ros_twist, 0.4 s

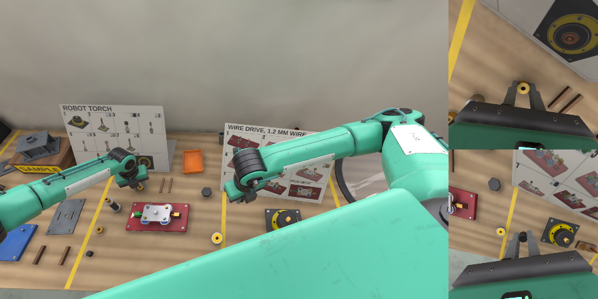R 369 -162 183, 5 1 -100, 11 -99 0, 17. L 613 196 16, 0 1 -100, 6 -100 -1, 25. Base. Head -18 53. Camera 127 -23 814, 57 -19 -80, -31 -95 0

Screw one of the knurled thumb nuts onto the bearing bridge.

right_twist: {linear: {x: 0.000, y: 0.000, z: 0.000}, angular: {x: 0.00, y: 0.00, z: 0.00}}
right_gripper: {position: 0.000}
left_twist: {linear: {x: -0.023, y: -0.017, z: 0.157}, angular: {x: 0.00, y: -0.02, z: 0.61}}
left_gripper: {position: 0.001}
cmd_vel: {linear: {x: 0.000, y: 0.000}, angular: {z: 0.000}}
head: {pan: 0.00, tilt: 0.00}
